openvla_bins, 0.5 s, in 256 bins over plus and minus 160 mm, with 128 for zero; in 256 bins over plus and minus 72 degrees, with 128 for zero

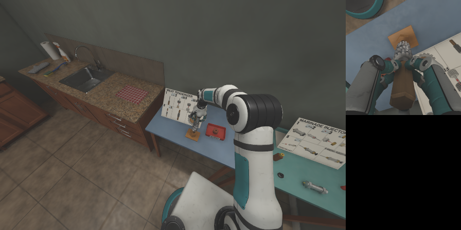R 190 33 893, 0 62 79, 26 -76 60, 23, tips 0 -19 146, 17 -6 146, 12 14 146, -10 17 146, -22 -6 146. Base. Camera 982, 0 -62 -79

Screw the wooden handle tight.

127 128 128 128 189 206 42 128 128 128 128 128 128 128 128 128 127 127 128 129 127 128 128 128 128
